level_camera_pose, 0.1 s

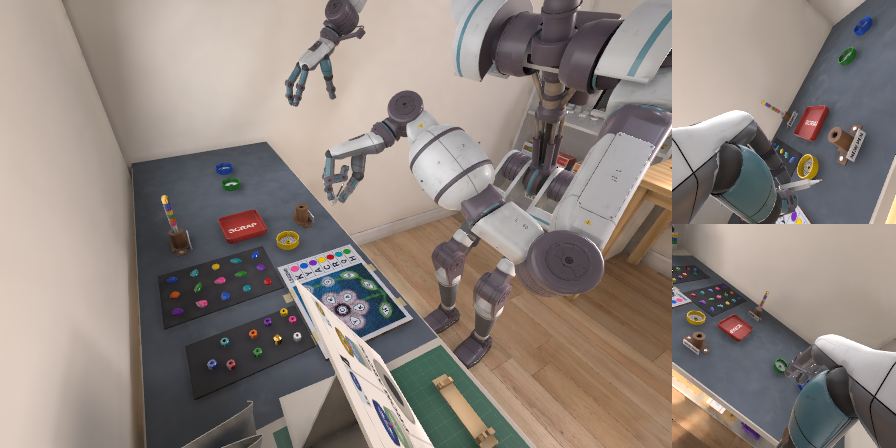R -64 295 1091, 0 100 0, -83 0 -55, 119, tips 21 -13 152, 30 130 154, 6 130 155. L 15 425 702, -19 90 -38, 98 21 0, 0, tips 23 -44 153, 24 -72 154, 9 -56 78. Base. Camera 557, 2 59 81, 100 -3 0
R484574523500600500417500445119t500500500i500500500m500500500 L504606426481590462598521500000t500500500i500500500m500500500 B500500500

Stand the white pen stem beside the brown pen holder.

L498606430479584450598520492001t501493498i501506498
